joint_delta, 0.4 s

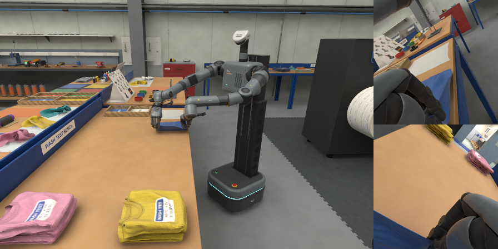R joints 69 21 -59 41 83 -45 -23, 768 -51 44, 4 4 -100, 69 72 6, 0, tips 15 45 123, 24 52 125, 6 52 127, -13 48 121. L joints 60 33 -52 58 119 -79 -77, 594 55 45, -18 -24 -95, 20 94 -27, 0, tips 14 -47 120, 24 -54 123, 6 -57 124, -13 -51 121. Torso joints 649. Base. Camera 1421 1278 606, -52 -78 -35, -83 55 1

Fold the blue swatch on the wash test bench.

R501499502494502500497500t507532483i498476489m500486492r500500500 L488518500529502504509500t507478488i499515493m500511495r500500500 B500500500
